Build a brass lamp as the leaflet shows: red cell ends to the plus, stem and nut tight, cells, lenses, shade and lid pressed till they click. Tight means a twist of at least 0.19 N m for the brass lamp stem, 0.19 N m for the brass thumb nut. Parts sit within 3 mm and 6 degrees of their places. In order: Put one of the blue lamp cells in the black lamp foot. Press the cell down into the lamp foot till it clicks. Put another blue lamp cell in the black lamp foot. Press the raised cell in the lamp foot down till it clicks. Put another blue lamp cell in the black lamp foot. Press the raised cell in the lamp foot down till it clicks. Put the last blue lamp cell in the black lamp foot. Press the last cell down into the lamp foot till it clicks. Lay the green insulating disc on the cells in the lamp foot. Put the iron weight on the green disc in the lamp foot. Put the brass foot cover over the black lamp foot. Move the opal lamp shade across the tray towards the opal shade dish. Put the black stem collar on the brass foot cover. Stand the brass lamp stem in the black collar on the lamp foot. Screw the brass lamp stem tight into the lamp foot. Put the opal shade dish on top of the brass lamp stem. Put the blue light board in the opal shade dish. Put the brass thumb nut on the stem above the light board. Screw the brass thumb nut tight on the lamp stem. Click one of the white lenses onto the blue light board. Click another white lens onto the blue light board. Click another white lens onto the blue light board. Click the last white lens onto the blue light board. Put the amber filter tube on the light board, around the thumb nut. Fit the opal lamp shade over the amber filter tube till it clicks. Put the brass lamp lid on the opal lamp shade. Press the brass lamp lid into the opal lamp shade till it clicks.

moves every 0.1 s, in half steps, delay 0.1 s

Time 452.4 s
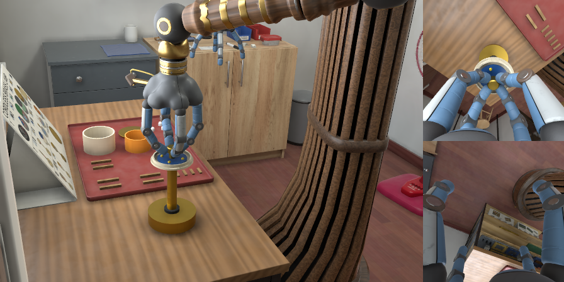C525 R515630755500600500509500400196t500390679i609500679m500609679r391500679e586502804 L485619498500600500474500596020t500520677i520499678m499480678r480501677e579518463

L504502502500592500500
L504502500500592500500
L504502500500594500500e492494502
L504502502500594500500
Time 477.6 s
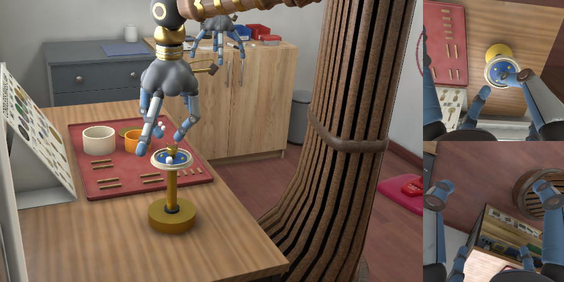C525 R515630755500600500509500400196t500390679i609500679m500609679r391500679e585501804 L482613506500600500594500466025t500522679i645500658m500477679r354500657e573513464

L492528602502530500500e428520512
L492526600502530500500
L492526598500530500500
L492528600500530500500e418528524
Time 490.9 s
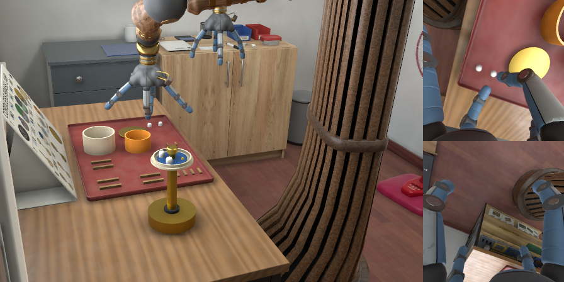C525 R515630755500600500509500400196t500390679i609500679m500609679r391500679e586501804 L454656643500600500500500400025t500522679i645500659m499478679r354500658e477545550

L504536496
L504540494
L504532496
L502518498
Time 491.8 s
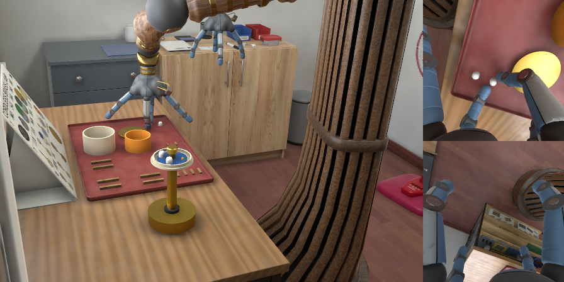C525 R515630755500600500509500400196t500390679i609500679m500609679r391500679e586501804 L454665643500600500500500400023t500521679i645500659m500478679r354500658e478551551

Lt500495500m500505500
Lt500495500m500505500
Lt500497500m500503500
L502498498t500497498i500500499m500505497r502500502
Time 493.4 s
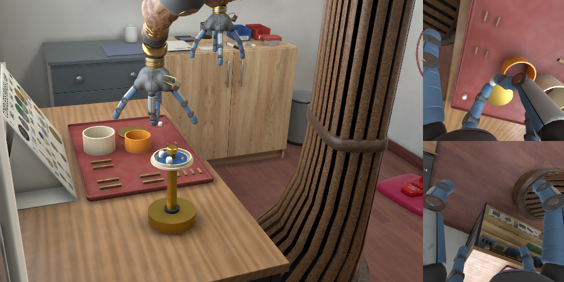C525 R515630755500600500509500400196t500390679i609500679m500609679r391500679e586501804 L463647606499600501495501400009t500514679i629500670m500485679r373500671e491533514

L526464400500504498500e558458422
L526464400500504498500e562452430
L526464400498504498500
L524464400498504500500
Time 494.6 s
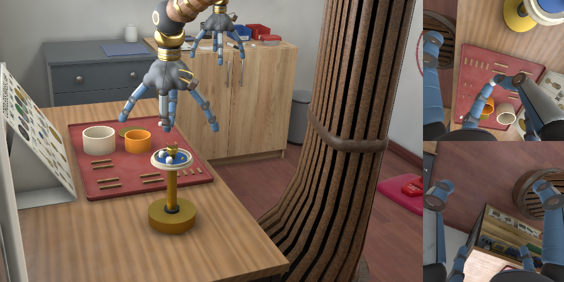C525 R515630755500600500509500400196t500390679i609500679m500609679r391500679e586501804 L480623540499600500485500401009t500514679i626500671m500485679r374500672e543502474

L526464402500504498500e582464484
L526466402500504500500e582470488
L526466400e582474490
L526472402500502500500e574486492
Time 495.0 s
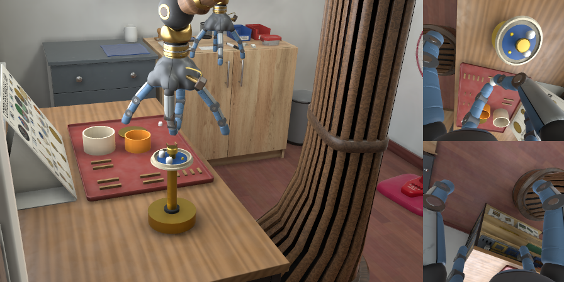C525 R515630755500600500509500400196t500390679i609500679m500609679r391500679e586501804 L485615518500600500482500402009t500514679i626500671m500485679r374500672e563494470

L524484404498504500500e560494494
L520506426e536504496
L510530460
L504532486
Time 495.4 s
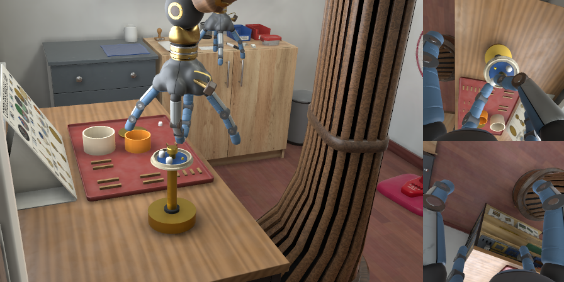C525 R515630755500600500509500400196t500390679i609500679m500609679r391500679e585501804 L490612498499600500479500402009t500514679i626500671m500485679r374500672e578493468

hold
L502502502
L504498502
hold
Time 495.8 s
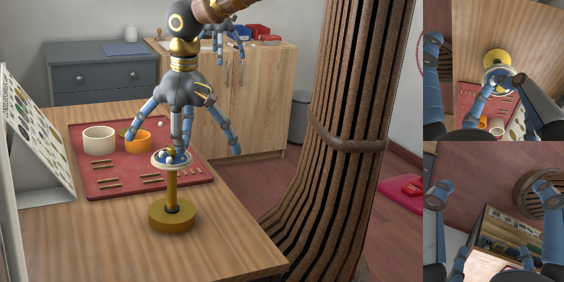C525 R515630754500600500509500400196t500390679i609500679m500609679r391500679e585501804 L490617496500600500480500402009t500514679i626500671m500485679r374500672e578496467

hold
L502504498t500494497i501500500m499510495r499500499
L502508498t500491495i499500501m499515492r501500501
L502510500t500489494i495500503m499517490r505500502
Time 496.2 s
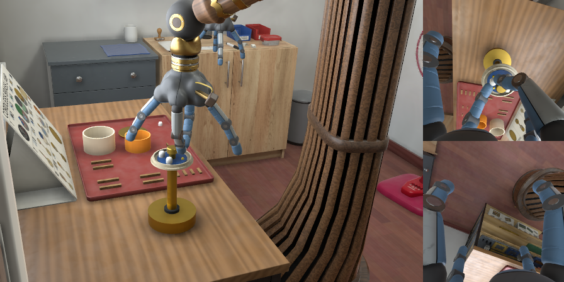C525 R515630755500600500509500400196t500390679i609500679m500609679r391500679e585501804 L491617496500600500480500402009t500514679i626500671m500485679r374500672e578496467

L502510500t500490495i493500504m499515492r507500504
L502510500t500494497i497500502m500508496r503500502
L502508500i503500498r496500498
L502508500i507500496r493500496
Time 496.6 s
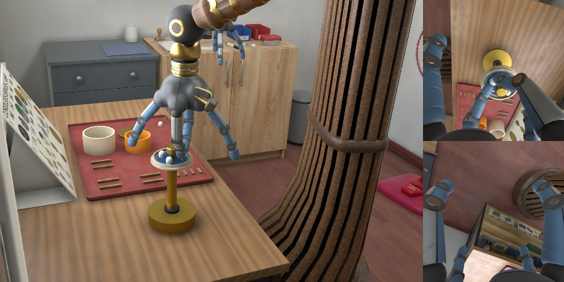C525 R515630755500600500509500400196t500390679i609500679m500609679r391500679e585501804 L491620496500600500480500402008t500513679i621500674m500486679r379500675e577498467

L502510500r493500496
L502510500i505500498
L502508500
L504508500
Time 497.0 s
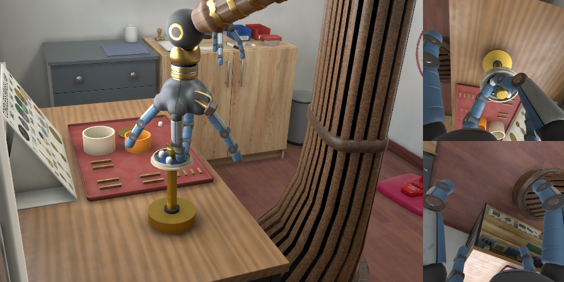C525 R515630755500600500509500400196t500390679i609500679m500609679r391500679e585501804 L491621496500600500480500402008t500513679i629500670m500486679r371500671e577499466

Lt500496498m500507497
L502504500t500498499m500502499
L502500500t500501500m500499500
L502498500t500501500m500498500
L504496500t500502500m500498500
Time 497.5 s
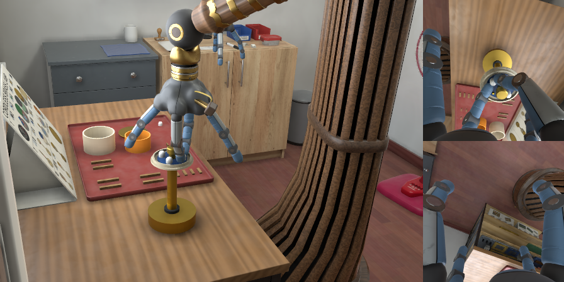C525 R515630755500600500509500400196t500390679i609500679m500609679r391500679e585501804 L491621496500600500480500402010t500515680i630500670m500485679r371500670e577499466

Lt500502500m500497500
Lt500506500i503500498m500495500r497500498
Lt500506500i509500493m500494500r490500493
Lt500504499i510500492m500496500r487500491
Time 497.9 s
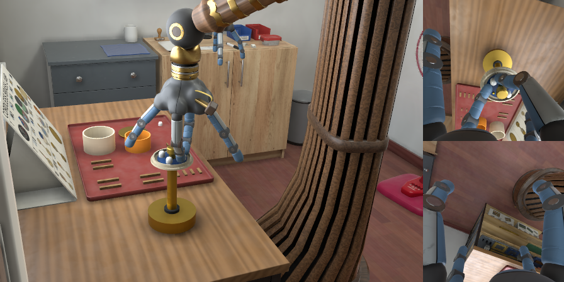C525 R515630755500600500509500400196t500390679i609500679m500609679r391500679e585501804 L491621496500600500480500402017t500518680i630500670m500482679r370500670e577499466

Li511500492r489500491
L500488500i508500493r493500494e494488504
L500466504i506500495r496500496e498474508
L498454522e498470508
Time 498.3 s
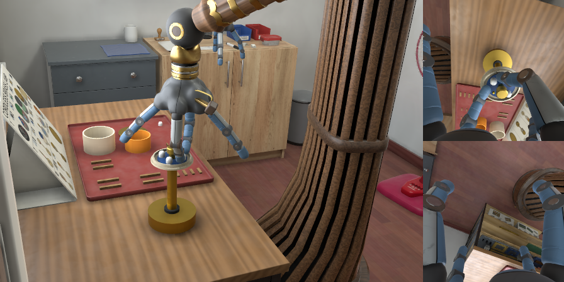C525 R515630755500600500509500400196t500390679i609500679m500609679r391500679e585501804 L491620496500600500480500402024t500522679i642500660m500478679r357500660e577498467

L494460554500498500500r498500499e476474510
L488478580500494498500e454486508
L484502594500494498500e436500508
L482518598502494500500e428512508
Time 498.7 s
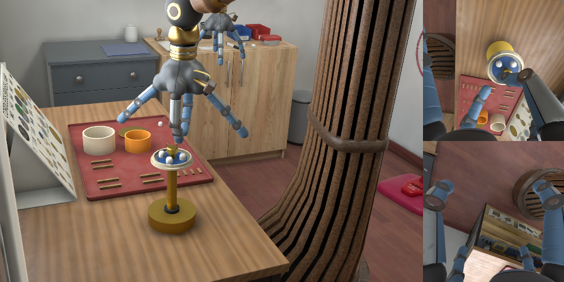C525 R515630755500600500509500400196t500390679i609500679m500609679r391500679e585501804 L489613507500600500482500402024t500522679i646500658m500478679r354500657e572492469

L484524598502492500500e424520510
L486524596500492500500e418522514
L486524596500494500500e416528516
L486524598502494500500e416532520
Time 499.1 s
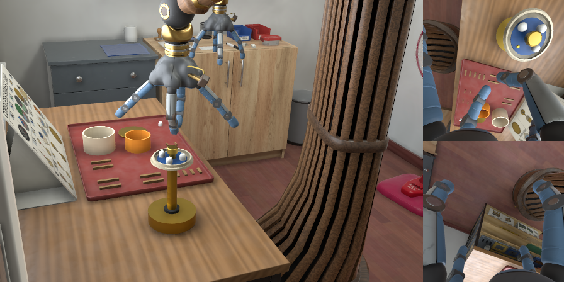C525 R515630755500600500509500400196t500390679i609500679m500609679r391500679e585501804 L485617528500600500488500401024t500522679i646500658m500478679r354500658e555496471

L486526598502494502500e414534526
L486526598500494502500e410536532
L484524596500494500500e410538538
L486526596502494500500e414542542
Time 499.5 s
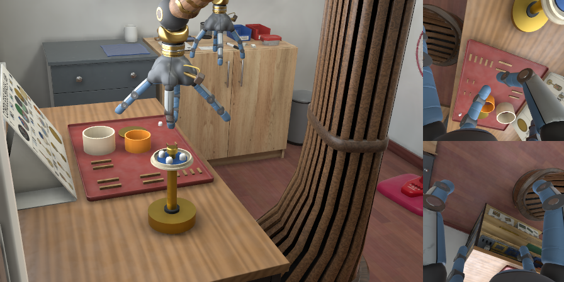C525 R515630755500600500509500400196t500390679i609500679m500609679r391500679e585501804 L481623550500600500493500400024t500522679i646500658m500478679r354500658e535503477

L486526596502494500500e416542546
L486524594500494500500e414542556
L484524596500492502500e418544560
L486524596502492502500e426542560
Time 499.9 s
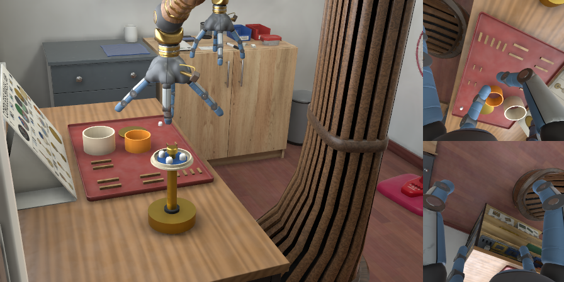C525 R515630755500600500509500400196t500390679i609500679m500609679r391500679e586501804 L477629572501600500498500400024t500522679i646500658m500478679r354500658e516512488

L486526596502494500500e428544566
L486526594500494500500e430544572
L484526594500494502500e434540576
L486524596502494502500e440538580
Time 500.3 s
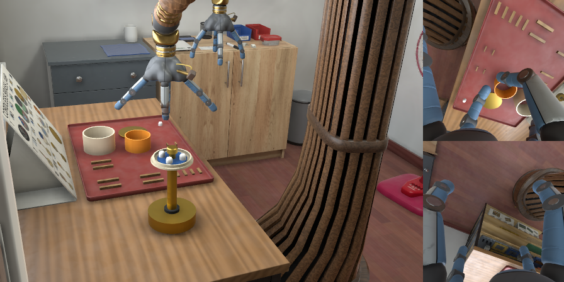C525 R515630755500600500509500400196t500390679i609500679m500609679r391500679e586501804 L473635593501600499504499400024t500522679i646500658m500478679r354500658e499521503

L486526596502494502500e446542582
L486526594502494502500e452540582
L486522594502494502500e456534586
L486524594500492502500
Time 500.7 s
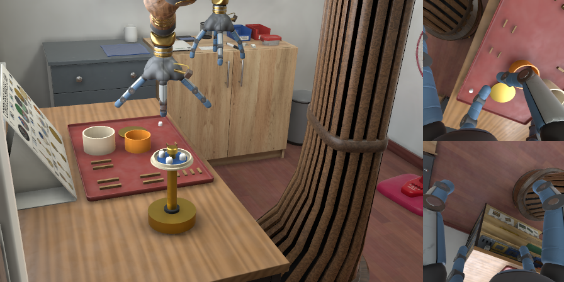C525 R515630755500600500509500400196t500390679i609500679m500609679r391500679e586501804 L469641615501600500509500400024t500522679i646500658m500478679r354500658e486530521

L484526594500492500500
L486528592502494500500e472538588
L488534584502494502500e478532582
L490538566
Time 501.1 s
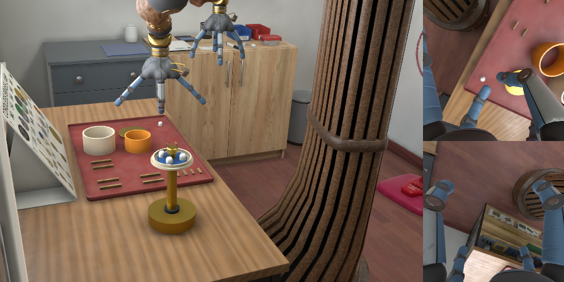C525 R515630755500600500509500400196t500390679i609500679m500609679r391500679e586501804 L465648636501600499515499401024t500522679i646500658m500478679r354500658e478538541

L494538538502498502500
L498530514
L502514502
hold
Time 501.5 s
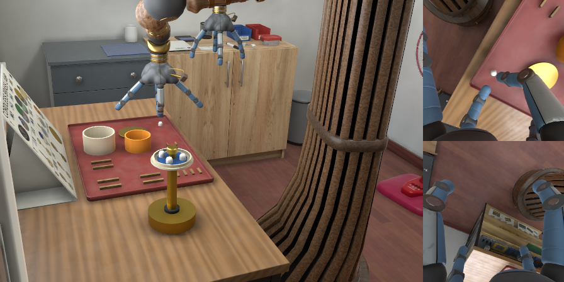C525 R515630755500600500509500400196t500390679i609500679m500609679r391500679e586501804 L463656647501600499517499401024t500522679i646500658m500478679r354500658e477545551

hold
hold
L502516496
L504536494500500502500
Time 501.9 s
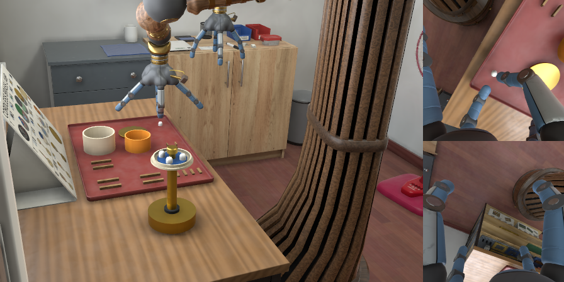C525 R515630755500600500509500400196t500390679i609500679m500609679r391500679e586501804 L463656647501600500517500401024t500522679i646500658m500478679r354500658e477545551

L504540494
L504532496e502516508
L502518496
hold
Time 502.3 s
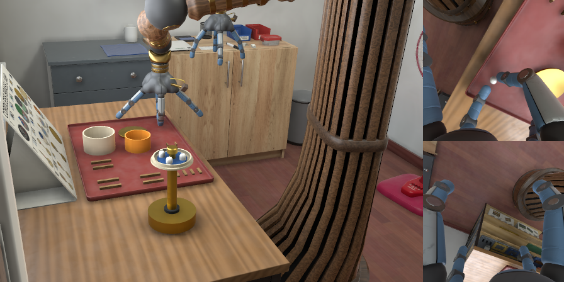C525 R515630755500600500509500400196t500390679i609500679m500609679r391500679e586501804 L463664646500600500517500401024t500522679i646500658m500478679r354500658e477550552

hold
Lt500498500m500503500
Lt500496500m500505500
Lt500496500m500505500
Lt500495500m500506500
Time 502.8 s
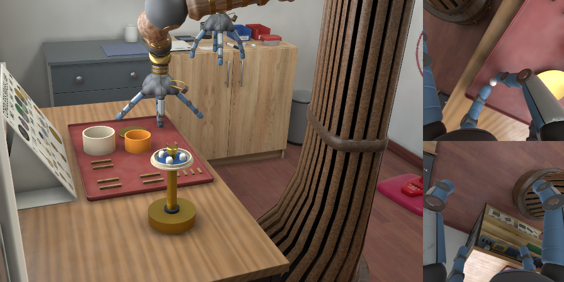C525 R515630755500600500509500400196t500390679i609500679m500609679r391500679e586501804 L463665646500600500517500401020t500520679i646500658m500480679r354500658e477550552

Lt500496500m500506500
Lt500495500
Lt500499499m500503498
Lt500496497i495500504m500507495r503500503
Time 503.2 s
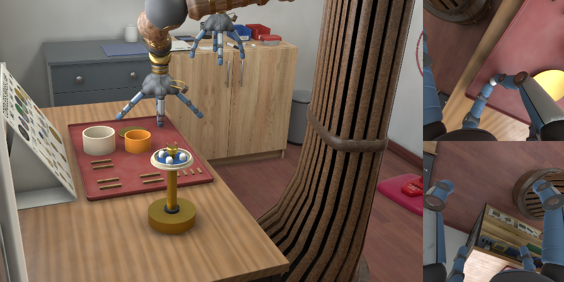C525 R515630755500600500509500400196t500390679i609500679m500609679r391500679e586501804 L463665646500600500517500401011t500516679i646500658m500485680r354500658e477550552

Lt500497497i493500506r507500506
Lt500495498i492500506m500507497r507500506
Li492500506m500506498r506500505
L502496500i492500506r506500504
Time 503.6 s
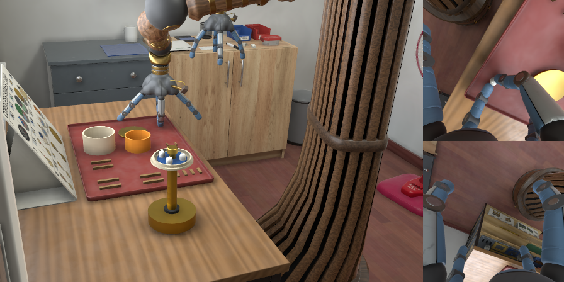C525 R515630755500600500509500400196t500390679i609500679m500609679r391500679e586501804 L463665646500600500517500401010t500516678i639500663m500486678r360500663e477550552

L504492498i493500505
L504480484500496500500i492500505r504500503
L506468466500492500500m500507496r506500504
L510462442500486500500e508474446
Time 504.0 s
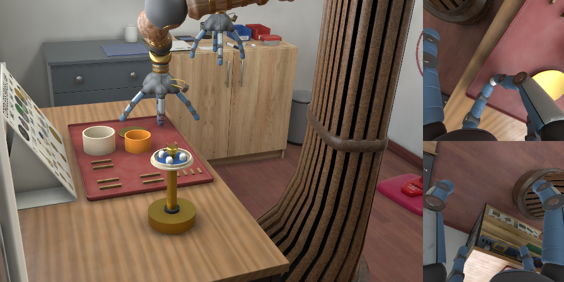C525 R515630755500600500509500400196t500390679i609500679m500609679r391500679e586501804 L464663645500600500518500402009t500515679i630500669m500486679r366500667e478549551

L514462420500480500500r503500502e516470424
L516462408500478500500m500506497r503500501e524470412
L516464404500478498500e530472412
L516466404500478498500e536470410
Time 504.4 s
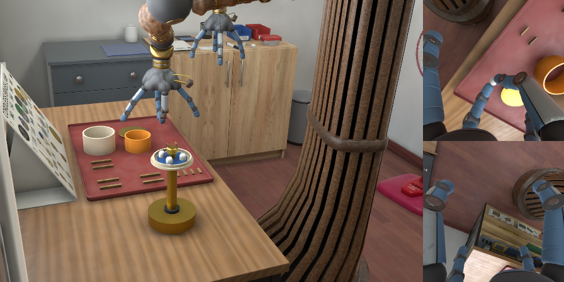C525 R515630755500600500509500400196t500390679i609500679m500609679r391500679e586501804 L466655629499600500531500405009t500515679i627500671m500486679r371500671e481542534

L516466404500476498500e540472416
L516468404498476498500e544470416
L516466404498478500500e548468420
L516466404500478500500e554468422
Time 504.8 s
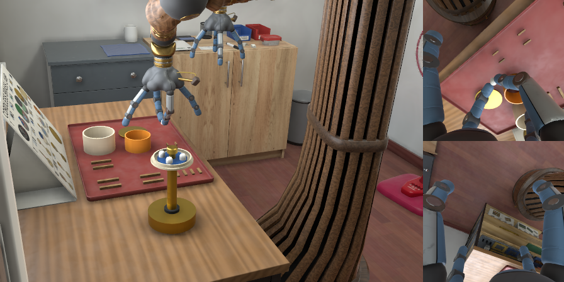C525 R515630755500600500509500400196t500390679i609500679m500609679r391500679e586501804 L470647608500600500548501412009t500515679i627500671m500486679r373500671e491535514

L516466404500476498500e560468422
Re496502502 L516466402500476498500e564466428
L516466402500478500500e566466432
L516468404498478500500e570468436
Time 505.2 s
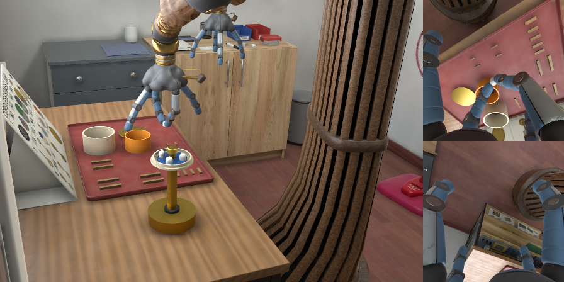C525 R515630755500600500509500400196t500390679i609500679m500609679r391500679e586501804 L473639587500600501563501422009t500515679i627500671m500486679r373500671e505528496

L516468404498476498500e570466444
L516468404500476498500e576464446
L516466404500478500500e580464450
L516464404500478500500e582462454
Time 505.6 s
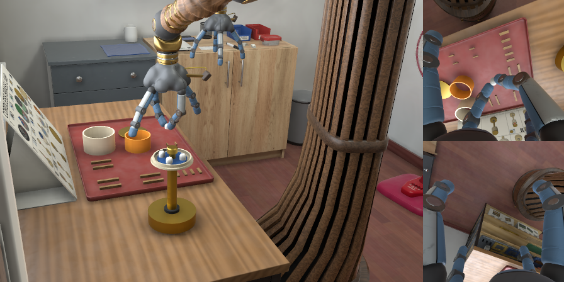C525 R515631755500600500509500400196t500390679i609500679m500609679r391500679e586502804 L476632566500600500576500435009t500515679i627500671m500486679r373500671e523520482

L518466404500476498500e582468460
L516468404500476500500e582466466
L516468404500478500500
L516466404498478500500
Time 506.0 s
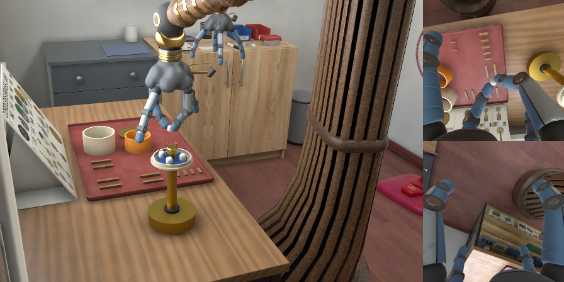C525 R515630755500600500509500400196t500390679i609500679m500609679r391500679e586501804 L480625544500600501586501449009t500515679i627500671m500486679r373500671e543512472

L516466404498478500500e578468480
L516468406500476498500e574468484
L516468404500476500500e570474490
L516474408498478500500e564480492
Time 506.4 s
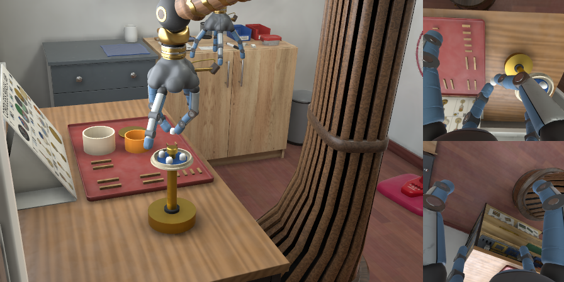C525 R515630755500600500509500400196t500390679i609500679m500609679r391500679e586501804 L483617523500600501594500465009t500515679i627500671m500486679r373500671e561505468

L516484414498480500500e554488494
L510502440500488500500e530502496
L506518466500494500500
L504516486
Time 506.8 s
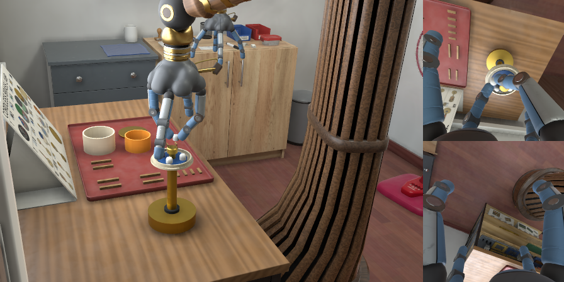C525 R515630755500600500509500400196t500390679i609500679m500609679r391500679e585501804 L486614506499600501598501479009t500515679i627500671m500486679r373500671e574502466

hold
L502500502
hold
hold
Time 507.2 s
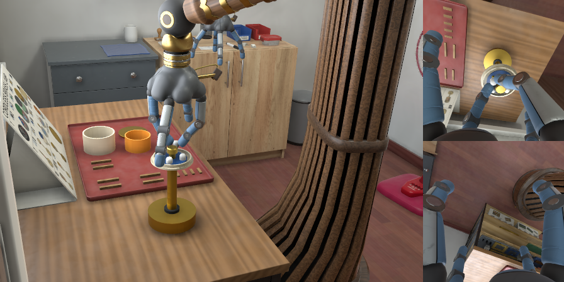C525 R515630755500600500509500400196t500390679i609500679m500609679r391500679e585501804 L486617504500600501598500480009t500515679i627500671m500486679r373500671e574504466

Lt500495497m501505497r501500501
L500500500t500492495m501510494r500500501
L500506500t500488493i497500502m501516491r503500502
L500510500t500486492i494500503m500520488r506500503
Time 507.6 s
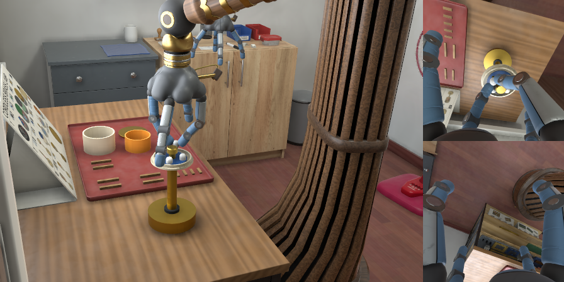C525 R515630755500600500509500400196t500390679i609500679m500609679r391500679e585501804 L486617504500600500598500480009t500514678i627500671m500486679r373500671e574504466

L502510500t500490494i493500504m500516491
L502508500t500494497i498500501m500509495r502500501
L502508502t500496498i505500498m500506497r495500498
L502510502i509500495r492500496
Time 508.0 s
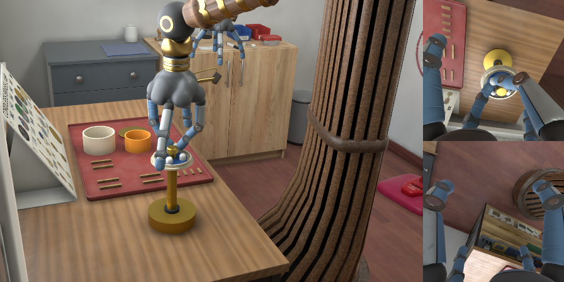C525 R515630755500600500509500400196t500390679i609500679m500609679r391500679e585501804 L486619504500600500598500480007t500514678i621500675m500487679r378500674e573506465

L502510500i509500495r492500495
L502508498i506500496m500507496r494500496
L504512498
L502514498i503500498r497500498
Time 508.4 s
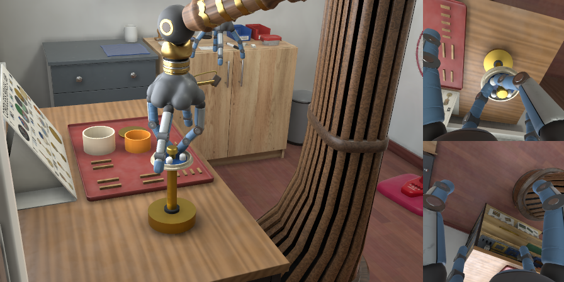C525 R515630755500600500509500400196t500390679i609500679m500609679r391500679e585501804 L486621504500600500598500480008t500514678i631500669m501486679r369500669e573507465

L502508500
Lt500498499i501500500m500503499r499500500
L502502500t500499500i498500501m500500501r501500501
L502500500t500501500m500499500
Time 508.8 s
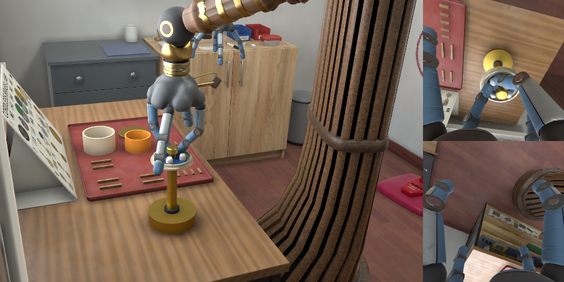C525 R515630755500600500509500400196t500390679i609500679m500609679r391500679e585502804 L486622504500600500598500480008t500514678i634500667m500486678r366500667e573507465

L504498500t500502500m500498500
L504498502t500502500m500498500
Lt500503500m500497500
L502498500t500506500i506500496m500493500r494500496
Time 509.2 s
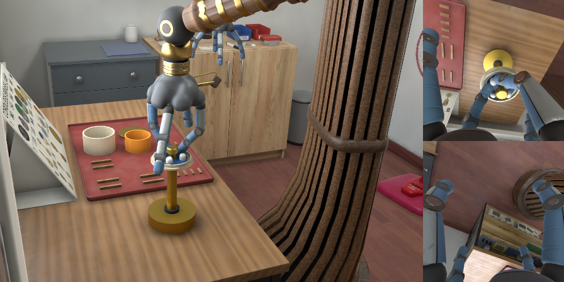C525 R515630755500600500509500400196t500390679i609500679m500609679r391500679e585501804 L486621504500600500598500480012t500516678i631500669m500484679r368500669e573507465

Li510500493r490500493
Li511500492r490500492
L502486502i508500494e494484504
L500462504i505500496r495500496
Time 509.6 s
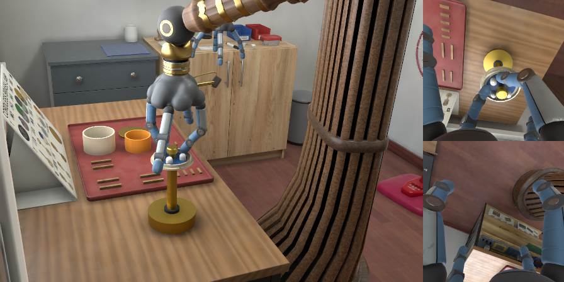C525 R515630755500600500509500400196t500390679i609500679m500609679r391500679e585501804 L486621504500600500598500480024t500522678i641500662m500478679r360500663e573507465

L492454524500502500500r495500496
L482464558500508500500r496500496
L472484582500512500500i501500499e434494512
L466506594500514500500r497500497e414506516
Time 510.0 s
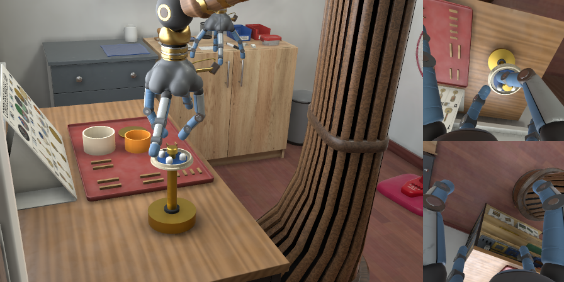C525 R515630755500600500509500400196t500390679i609500679m500609679r391500679e585501804 L484613510500600500597501477025t500522678i645500658m500478679r356500660e570502466

L472514574500512500500r497500497
L488508534
L502500506
Lr497500497
